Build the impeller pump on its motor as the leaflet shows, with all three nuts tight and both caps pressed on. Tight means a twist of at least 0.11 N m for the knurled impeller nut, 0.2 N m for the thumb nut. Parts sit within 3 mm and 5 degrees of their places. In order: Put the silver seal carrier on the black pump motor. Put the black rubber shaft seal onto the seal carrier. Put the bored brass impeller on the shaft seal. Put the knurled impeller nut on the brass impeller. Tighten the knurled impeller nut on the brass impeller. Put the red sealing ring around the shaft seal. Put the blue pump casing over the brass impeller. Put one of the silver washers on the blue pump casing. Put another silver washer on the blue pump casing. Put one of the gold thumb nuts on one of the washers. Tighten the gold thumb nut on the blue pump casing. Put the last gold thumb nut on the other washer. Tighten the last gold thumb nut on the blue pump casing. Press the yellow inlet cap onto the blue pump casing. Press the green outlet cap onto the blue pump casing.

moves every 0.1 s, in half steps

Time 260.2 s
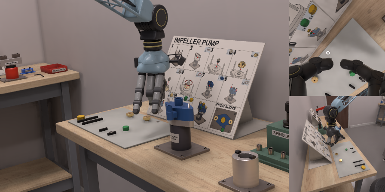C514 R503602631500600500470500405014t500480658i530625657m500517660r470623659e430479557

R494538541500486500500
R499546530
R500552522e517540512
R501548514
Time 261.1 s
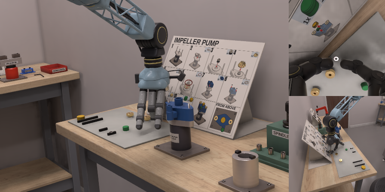C514 R503616637500600500474500404014t500480658i530625657m500517660r470623659e436489562

hold
R500500502
R500504502
R500506502
R500508502
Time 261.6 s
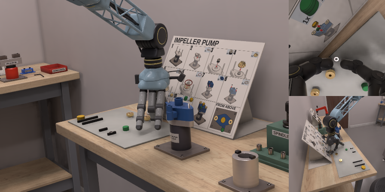C514 R503616637500600500474500404014t500480658i530625657m500517660r470623659e436490562

R500508502
R500508502
R500506502
R500504502
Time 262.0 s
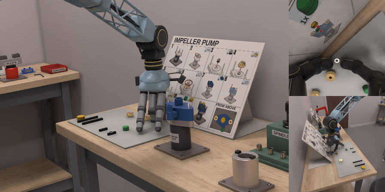C514 R503618638500600500474500404014t500480658i530625657m500517660r470623659e437491563

R500502500
hold
R500500500
hold
Rt500501500r500502498
Rt500504500m500496500
Rt500505500
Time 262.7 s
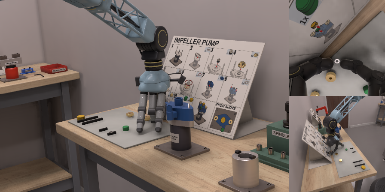C514 R503618638500600500474500404012t500481658i530625657m500517660r470622659e437491563

R498502500m500495500
Rt500504500m500495500
R500500500t500503500m500495500
Rt500499500m500496500
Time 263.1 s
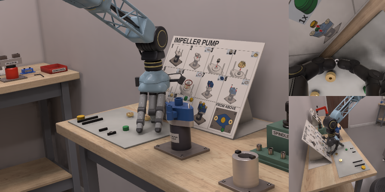C514 R503618638500600500474500404001t500486658i530625657m500510660r470622660e437491563

Rt500499500m500499500
Rt500502499i500498502m500497499r500501499
Rt500504499i500494505m500497498r500497503
Ri500491507m500497498r500494505
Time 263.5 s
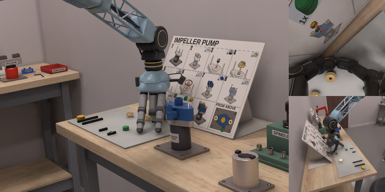C514 R503618638500600500474500404000t500486657i530622659m500508659r470621661e437491563

Rt500503499i500492507m500497499r500493505
Ri500492506m500497499r500493505
Ri500492506r500493505
Ri500492505r500492506
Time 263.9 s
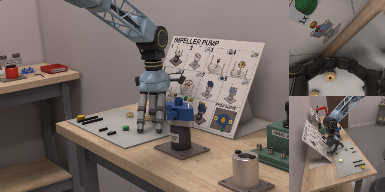C514 R503618637500600499474499404000t500488657i530616665m500507659r470616664e437491563

Ri500492505r500492505
Ri500492505r500493505
Ri500492505r500493504
Ri500492505r500492505
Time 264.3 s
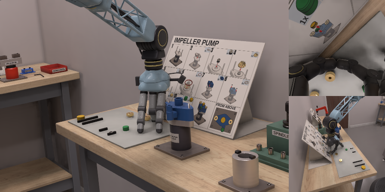C514 R503618637500600498474498404000t500488657i530612667m500507659r470613667e437490564

Ri500492505r500493505
Ri500492505r500492505
Ri500492505
R500502502i500492505r500494504
R500498502i500492505r500493504
R498494502i500492505
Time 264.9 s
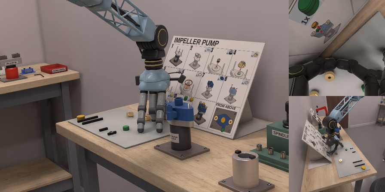C514 R503617638500600498474498404000t500488657i530609669m500507659r470610669e437490564

R498488502
R500486502i500494503r500494503
R500482500i500496502r500494503
R500484500i500497501
